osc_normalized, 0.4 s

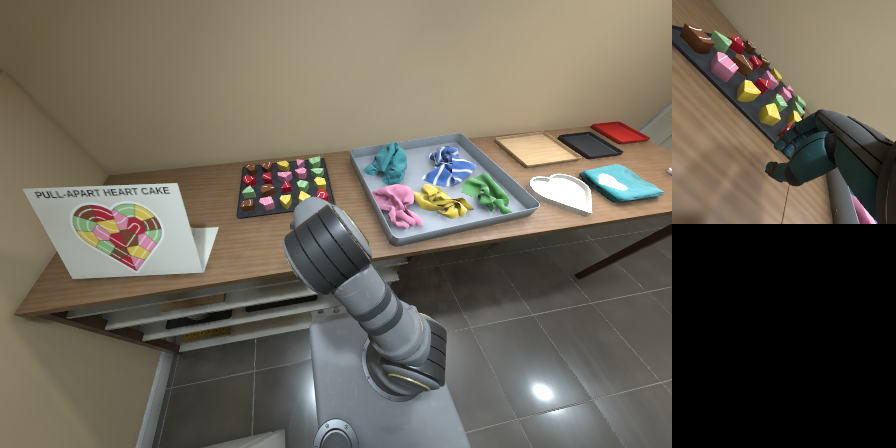R 534 132 88, 18 0 -98, 98 -1 18, 19, tips 13 25 104, 18 55 105, 4 57 105. Base. Head -10 52. Camera 13 146 696, 61 -11 -79, -17 -98 0

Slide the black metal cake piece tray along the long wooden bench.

[0.374, 0.251, -0.095, 0.003, 0.086, 0.012, 0.68, 0.000, 0.021, -0.004, 0.000, -0.024, -0.002, 0.000, -0.023, 0.000, 0.000, 0.000, 0.000, 0.000, 0.000]
